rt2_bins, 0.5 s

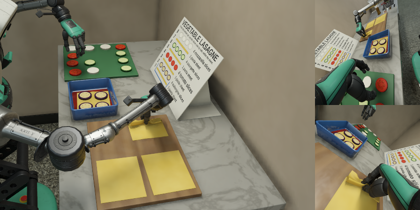R 611 -139 35, 1 9 -100, 6 99 9, 0, tips 16 38 125, 26 47 125, 6 48 126, -10 43 56, -22 42 51. L 399 302 123, 1 -1 -100, -57 82 -1, 61, tips 15 -8 124, 24 -85 125, 6 -85 125, -10 -40 66, -21 -40 59. Base. Camera 317 -1045 771, 28 77 -57, 95 -30 6

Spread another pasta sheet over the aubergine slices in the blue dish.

0 128 127 128 118 128 129 254 128 128 128 128 128 128 128 128 128 128 128 128 128 128 128 128 128 128 128 128 128 91 128 128 128 128 128 128 128 128 128 128 128 128 128 128 128 128 128 128
